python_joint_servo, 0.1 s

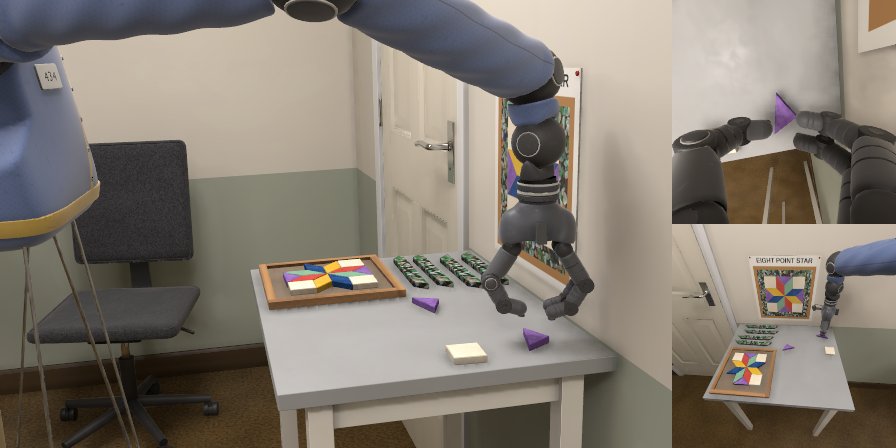R joints 96 31 -115 78 -70 9 148, 900 -259 47, 0 -1 -100, 98 -18 0, 25, tips 0 -25 159, 15 23 160, -15 23 160. Torso joints 706. Base. Camera 536 -1298 446, 6 97 -22, 100 -7 -4
arm.servo_j([1.674, 0.541, -1.999, 1.357, -1.227, 0.151, 2.581])
arm.gripper.move(0.025)
arm.move_thumb(0.000, -0.025, 0.159)
arm.move_index(0.015, 0.023, 0.160)
arm.move_middle(-0.015, 0.023, 0.160)
torso.move(0.706)
base.move(0.000, 0.000, 0.000)

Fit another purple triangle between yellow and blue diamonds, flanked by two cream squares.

arm.servo_j([1.653, 0.538, -1.999, 1.347, -1.213, 0.140, 2.576])
arm.gripper.move(0.022)
arm.move_thumb(0.000, -0.023, 0.158)
arm.move_index(0.015, 0.020, 0.159)
arm.move_middle(-0.015, 0.020, 0.159)
